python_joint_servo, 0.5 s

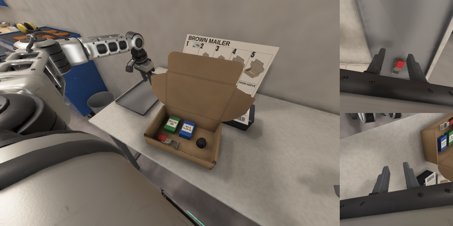R joints 66 80 -59 125 -67 79 -139, 329 -225 1010, -2 49 -87, -5 87 49, 30. L joints 86 72 -91 79 90 -75 1, 487 472 930, 18 -3 -98, 11 99 -1, 47. Torso joints 412. Base. Head 36 48. Camera 104 46 1283, 54 39 -74, 59 -81 0
right.servo_j([1.156, 1.398, -1.025, 2.189, -1.164, 1.375, -2.432])
right.gripper.move(0.030)
left.servo_j([1.504, 1.250, -1.581, 1.387, 1.570, -1.311, 0.025])
left.gripper.move(0.047)
torso.move(0.412)
base.move(0.000, 0.000, 0.000)
head.move(0.628, 0.837)

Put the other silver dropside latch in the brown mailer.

right.servo_j([1.153, 1.398, -1.024, 2.190, -1.165, 1.373, -2.433])
left.servo_j([1.460, 0.946, -1.580, 0.864, 1.646, -1.233, -0.260])
torso.move(0.413)
head.move(0.631, 0.836)
